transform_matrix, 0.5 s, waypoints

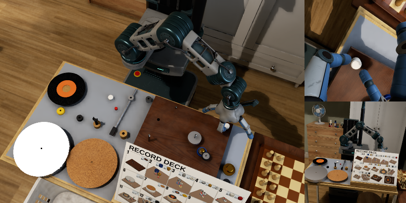R 307 458 844, 3 15 -99, 98 -22 -1, 31, tips 0 -24 157, 108 0 150, 0 25 157, -109 0 149. Base. Camera 907 370 2053, -41 -18 -89, -42 91 1
matrix: 0.217 0.976 0.029 0.307 0.964 -0.219 0.150 0.458 0.153 -0.005 -0.988 0.844; gripper: 0.031; thumb: 0.000 -0.024 0.157; index: 0.108 0.000 0.150; middle: 0.000 0.025 0.157; ring: -0.109 0.000 0.149
base: 0.000 0.000 0.000

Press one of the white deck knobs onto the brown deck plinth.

matrix: 0.217 0.976 0.029 0.311 0.964 -0.218 0.150 0.460 0.153 -0.005 -0.988 0.853; gripper: 0.022; thumb: 0.000 -0.020 0.158; index: 0.124 0.000 0.138; middle: 0.000 0.020 0.157; ring: -0.124 0.000 0.138
